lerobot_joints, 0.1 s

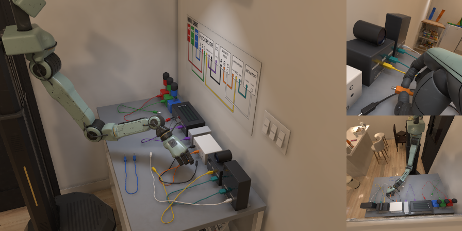R joints 27 24 86 -32 -66 67, 672 -396 851, 41 -16 -90, 5 -98 20, 0, tips 23 41 128, 27 67 131, 8 54 75, -14 52 67. Torso joints 589. Base. Camera 211 -1566 1894, 26 81 -52, 95 -32 -1
{"j1.pos": 27.0, "j2.pos": 23.5, "j3.pos": 86.2, "j4.pos": -31.5, "j5.pos": -65.8, "j6.pos": 67.0, "grip.pos": 0, "thumb_x.pos": 22.8, "thumb_y.pos": 41.4, "thumb_z.pos": 128.0, "index_x.pos": 26.6, "index_y.pos": 66.6, "index_z.pos": 130.9, "middle_x.pos": 8.3, "middle_y.pos": 54.4, "middle_z.pos": 75.3, "ring_x.pos": -13.7, "ring_y.pos": 51.9, "ring_z.pos": 67.2, "t1.pos": 588.7, "forward.pos": 0.0, "left.pos": 0.0, "turn_left.pos": 0.0}

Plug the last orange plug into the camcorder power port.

{"j1.pos": 25.9, "j2.pos": 27.5, "j3.pos": 78.6, "j4.pos": -38.5, "j5.pos": -66.0, "j6.pos": 74.5, "grip.pos": 0, "thumb_x.pos": 25.6, "thumb_y.pos": 57.3, "thumb_z.pos": 119.9, "index_x.pos": 27.6, "index_y.pos": 51.2, "index_z.pos": 121.3, "middle_x.pos": 8.3, "middle_y.pos": 54.4, "middle_z.pos": 75.2, "ring_x.pos": -13.7, "ring_y.pos": 52.0, "ring_z.pos": 67.2, "t1.pos": 588.8, "forward.pos": 0.1, "left.pos": 0.0, "turn_left.pos": 0.0}
